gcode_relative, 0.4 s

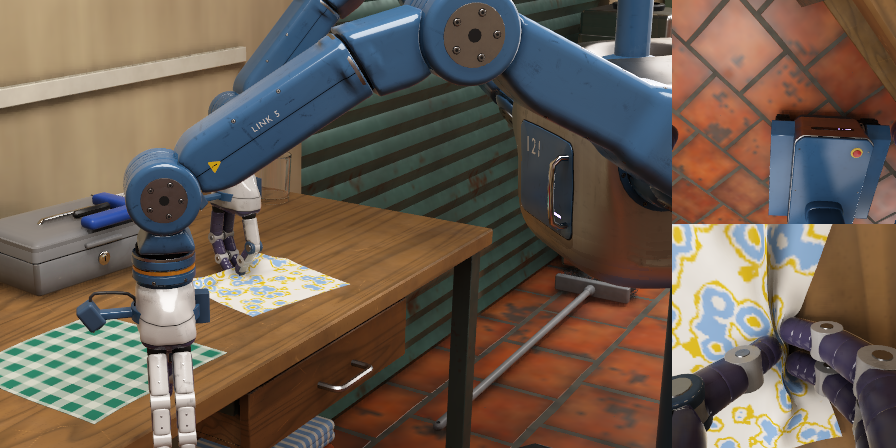R 511 -382 17, 1 0 -100, 52 -86 1, 0, tips 0 -10 145, 12 6 147, -12 8 147. L 660 225 70, 0 0 -100, 0 -100 0, 126, tips 0 75 145, 12 -74 147, -12 -74 147. Camera 717 1200 567, -21 -93 -29, -98 22 1

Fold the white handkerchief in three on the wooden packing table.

T1 M100 (thumb) 0.0 2.4 -1.5
T1 M100 (index) 0.0 -3.9 -0.5
T1 M100 (middle) 0.0 -4.9 0.1
